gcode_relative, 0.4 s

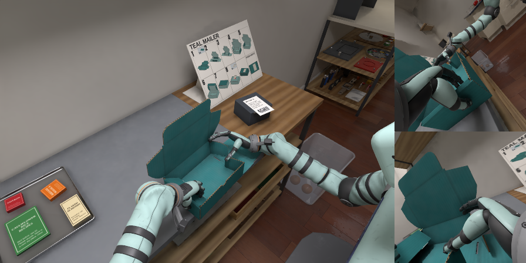R 549 -143 928, 17 97 -17, 96 -12 26, 77, tips 8 -7 104, 17 82 105, 4 83 105. L 472 52 901, 2 -19 -98, -12 97 -19, 35, tips 12 -16 104, 18 -63 105, 3 -65 104. Base. Camera 170 332 1575, 52 -51 -68, -70 -72 0

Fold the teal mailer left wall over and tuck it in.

T1 G91 G1 X0.1 Y-0.1 Z-3.6 A0.0 B0.0 C0.0 S75.2
T1 M100 (thumb) 3.3 1.9 0.4
T2 G91 G1 X0.5 Y0.7 Z-3.5 A1.4 B-0.1 C-2.2 S14.6
T2 M100 (thumb) 0.6 -5.0 -0.5
T2 M100 (index) -0.5 4.1 0.5
T2 M100 (middle) 0.0 3.3 0.0
